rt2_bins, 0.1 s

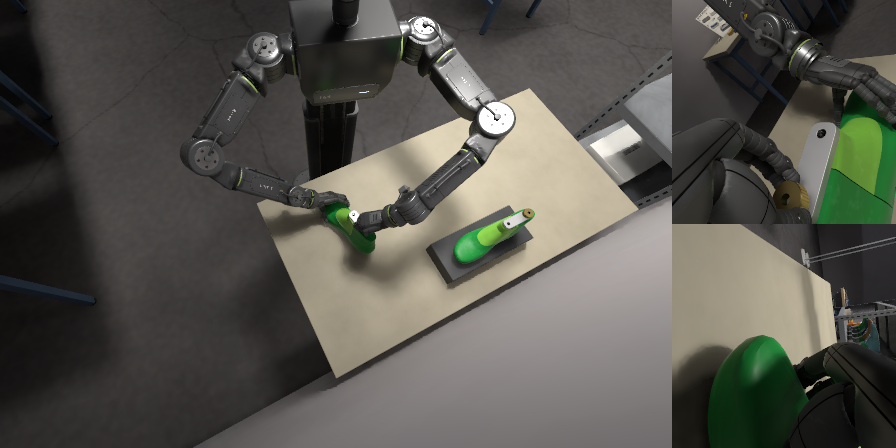R 356 -67 31, 44 37 -82, -56 83 7, 81, tips 11 -9 104, 17 88 104, 3 86 105, -11 82 102, -23 82 89. L 479 8 159, 0 0 -100, 20 98 0, 20, tips 13 -22 104, 20 -53 105, 6 -57 106, -8 -36 47, -18 -35 43. Base. Camera 811 -183 1099, -35 10 -93, 18 98 3

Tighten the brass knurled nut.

0 128 128 128 128 128 128 35 128 129 128 128 128 128 128 128 128 128 128 128 128 128 128 129 128 128 129 128 126 234 128 138 132 129 123 130 128 122 130 128 128 128 128 128 128 128 128 128
